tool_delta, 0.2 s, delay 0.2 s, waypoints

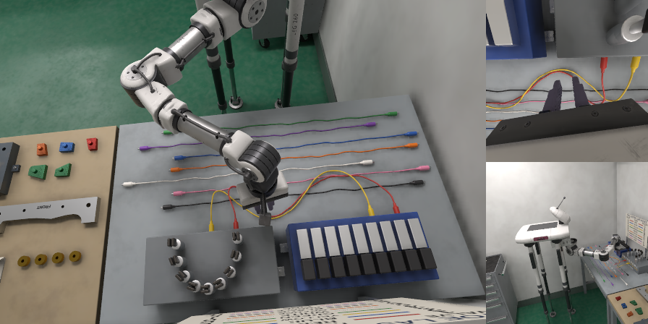R 10 725 177, 4 99 -17, -96 -1 -28, 22. Base. Camera 824, -6 92 39, 100 6 0

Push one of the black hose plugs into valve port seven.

R517336504510499442500 B500500500
